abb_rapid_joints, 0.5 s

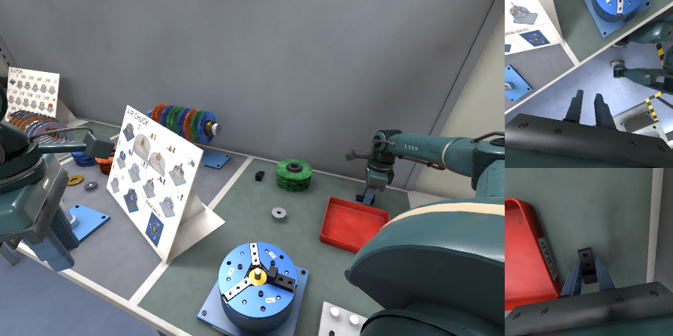R joints 50 84 -72 56 -80 70 -63, 325 -693 14, 0 1 -100, 53 -85 -1, 25. L joints 123 19 -107 101 -60 80 -31, 399 31 259, 0 0 -100, -96 27 0, 22. Torso joints 426. Base. Head -37 34. Camera 100 -53 522, 66 -50 -57, -60 -80 0
T_ROB_R: MoveAbsJ [49.9,84.4,-72.2,56.5,-80.0,69.9,-62.6], vmax, fine, tool0;
T_ROB_R: g_MoveTo 24.6;
T_ROB_L: MoveAbsJ [122.9,19.2,-106.7,101.3,-60.4,80.3,-30.6], vmax, fine, tool0;
T_ROB_L: g_MoveTo 21.9;
Set_torso [425.8];
Set_base [0.0,0.0,0.0];
Set_head [-37.1,34.5];

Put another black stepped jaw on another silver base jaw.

T_ROB_R: MoveAbsJ [50.9,85.9,-71.3,58.6,-80.9,71.6,-61.5], vmax, fine, tool0;
T_ROB_R: g_MoveTo 0.0;
T_ROB_L: MoveAbsJ [122.9,19.3,-106.7,101.4,-60.4,80.2,-30.6], vmax, fine, tool0;
